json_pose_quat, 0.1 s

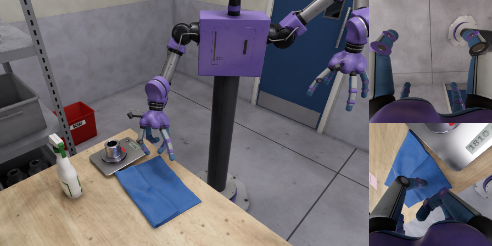R 586 -357 75, 40 -8 -92, -58 75 -31, 39, tips 0 -24 177, -25 0 113, 0 35 179, -140 0 160. L 444 406 299, 0 0 -100, 0 -100 0, 195, tips 0 110 179, 110 0 179, 0 -110 179, -110 0 179. Camera 1447 -177 816, -82 -4 -57, -5 100 0
{"right": {"position": [0.586, -0.357, 0.075], "rotation": [0.177, -0.335, 0.919, -0.106], "gripper": 0.039, "thumb": [0.000, -0.024, 0.177], "index": [-0.025, 0.000, 0.113], "middle": [0.000, 0.035, 0.179], "ring": [-0.140, 0.000, 0.160]}, "left": {"position": [0.444, 0.406, 0.299], "rotation": [0.000, 1.000, 0.000, 0.000], "gripper": 0.195, "thumb": [0.000, 0.110, 0.179], "index": [0.110, 0.000, 0.179], "middle": [0.000, -0.110, 0.179], "ring": [-0.110, 0.000, 0.179]}}

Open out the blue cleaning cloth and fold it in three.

{"right": {"position": [0.579, -0.349, 0.076], "rotation": [0.180, -0.336, 0.919, -0.101]}}
